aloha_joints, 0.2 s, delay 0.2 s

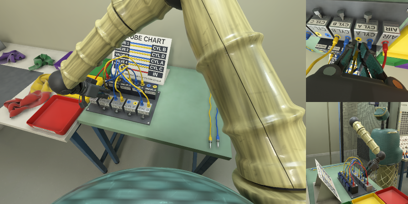R joints 123 -15 59 100 90 77 -42, 628 258 934, 55 -30 -78, 48 88 0, 12. Torso joints 602. Camera 128 1 1447, 65 1 -76, 2 -100 0
[2.146, -0.259, 1.033, 1.746, 1.574, 1.336, -0.737, 0.11, 0.602]

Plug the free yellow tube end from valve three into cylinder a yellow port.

[2.138, -0.264, 1.026, 1.743, 1.568, 1.331, -0.731, 0.00, 0.602]
